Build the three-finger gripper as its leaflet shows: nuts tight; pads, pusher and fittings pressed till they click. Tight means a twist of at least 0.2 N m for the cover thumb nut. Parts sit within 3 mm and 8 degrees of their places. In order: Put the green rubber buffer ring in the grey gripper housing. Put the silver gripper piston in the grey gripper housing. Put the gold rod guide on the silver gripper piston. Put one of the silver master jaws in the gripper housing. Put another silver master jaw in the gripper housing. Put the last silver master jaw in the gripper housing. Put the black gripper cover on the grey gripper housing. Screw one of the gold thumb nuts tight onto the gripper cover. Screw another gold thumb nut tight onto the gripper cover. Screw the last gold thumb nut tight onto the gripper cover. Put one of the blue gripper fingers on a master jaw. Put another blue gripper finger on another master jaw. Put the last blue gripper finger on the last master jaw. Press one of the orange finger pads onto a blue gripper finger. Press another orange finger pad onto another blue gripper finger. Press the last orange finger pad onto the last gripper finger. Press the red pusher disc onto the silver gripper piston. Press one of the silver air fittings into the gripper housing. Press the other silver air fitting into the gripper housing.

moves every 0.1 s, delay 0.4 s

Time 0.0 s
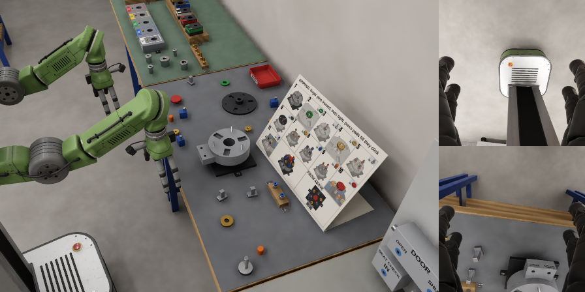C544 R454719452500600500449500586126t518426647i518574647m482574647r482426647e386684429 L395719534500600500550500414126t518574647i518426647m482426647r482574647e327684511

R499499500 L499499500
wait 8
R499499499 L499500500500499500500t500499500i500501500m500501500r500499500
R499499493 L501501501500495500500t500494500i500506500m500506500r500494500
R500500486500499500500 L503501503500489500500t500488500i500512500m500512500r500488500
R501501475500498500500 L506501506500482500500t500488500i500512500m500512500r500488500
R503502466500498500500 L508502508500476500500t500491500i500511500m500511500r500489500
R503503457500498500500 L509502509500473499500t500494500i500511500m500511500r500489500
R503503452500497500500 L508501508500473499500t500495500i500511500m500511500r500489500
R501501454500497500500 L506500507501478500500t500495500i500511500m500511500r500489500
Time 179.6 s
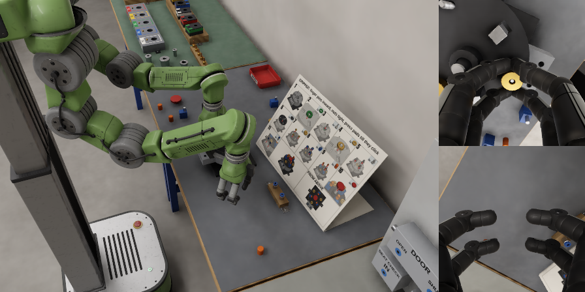C544 R509720431500600500547500588029t518477630i518523631m482523631r482477630e438684443 L492726492500600500427500431000t519504646i518493646m482495647r482506646e422674521

L499499500500446500500r500501500
L499499501500446500500m500499500
L498500501500446500500
L498500501500446500500
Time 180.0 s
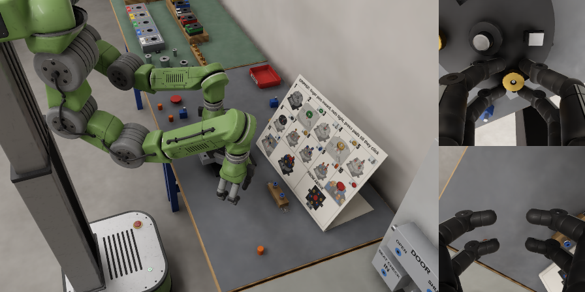C544 R509720431500600500547500588029t518477630i518523631m482523631r482477630e438684443 L493726492500600500489500401016t518516647i518484647m482485646r482516646e422676521

L499499500499447500500
L499499500500447500500
L498499500500446500500
L498499501500446500500
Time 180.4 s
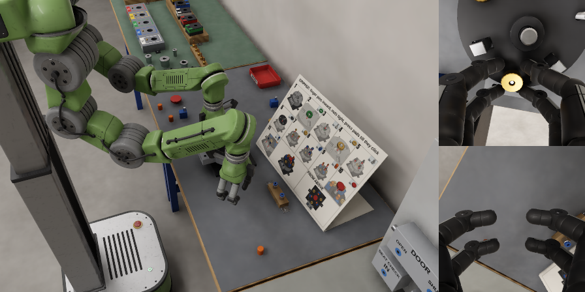C544 R509720431500600500547500588029t518477630i518523631m482523631r482477630e438684443 L492727492500600500562500422017t518516647i518484647m482484647r482517646e422679520

L498499501500446500500
L498499501500446500500
L499499501500446500500
L499500501500446500500
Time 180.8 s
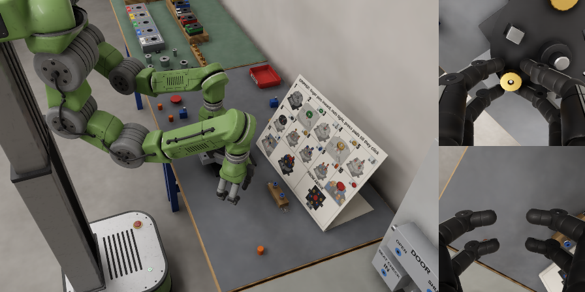C544 R509720431500600500547500588029t518477630i518523631m482523631r482477630e438684443 L493726492500600500599500487017t518516647i518484647m482483647r482517646e423680520

L499499500500446500500
L499500500500446500500
L499500501500446500500
L499499501499446500500
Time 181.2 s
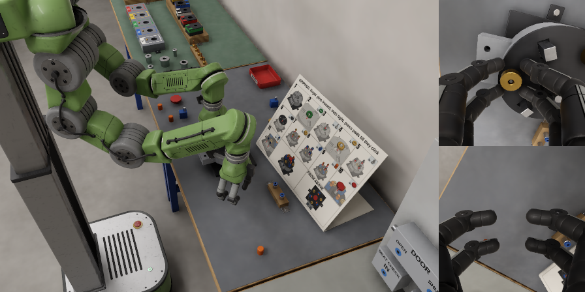C544 R509720431500600500547500588029t518477630i518523631m482523631r482477630e437684443 L493726492500600500580500560017t518516647i518484647m482483647r482517646e423682520

L499498501499447500500
L499499501500447500500
L499499500500448500500
L498500500500459500500
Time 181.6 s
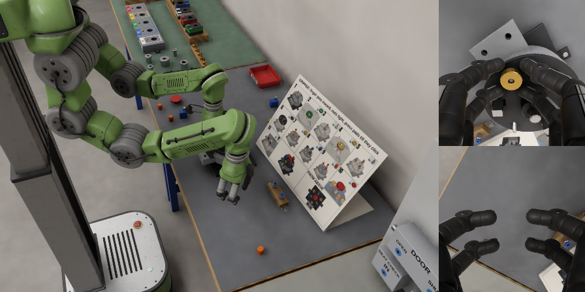C544 R509720431500600500547500588029t518477630i518523631m482523631r482477630e438684443 L493727492500600500515500599017t518516647i518484647m482483647r482516646e423683520

L499500500500472500500
L499499501500486500500
L499499501
hold
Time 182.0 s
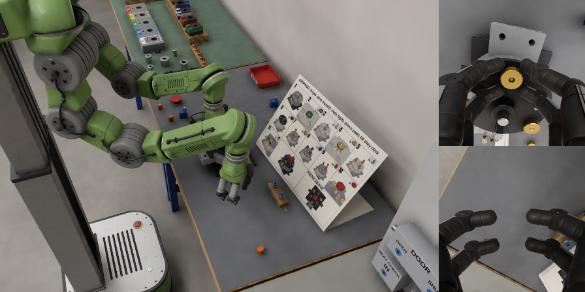C544 R509720431500600500547500588029t518477630i518523631m482523631r482477630e437684443 L493726492500600500443500582017t518516647i518484647m482483647r482516646e424684520

hold
L498499501500492500500t500495500i500505500m500505500r500496500
L497498501500482500500
L497498500500471499500t500495500i500506500m500505500r500496500
